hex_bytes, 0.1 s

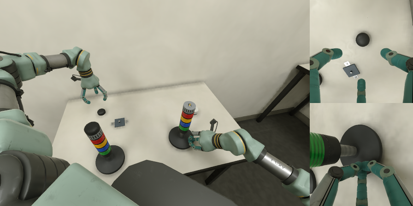R 181 599 332, -45 77 45, 54 64 -54, 0, tips 0 -4 146, 6 4 146, -4 4 147. L -334 509 551, 0 100 -1, -30 1 95, 81, tips 0 49 146, 42 -24 146, -42 -24 146. Base. Head 28 45. Camera 1391, 0 71 70, 100 0 0

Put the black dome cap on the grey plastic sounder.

7FE7FD815800800800A5880080080080080080080080080081480E8748057FF7E86D7800800800800800800800800800800800800800800
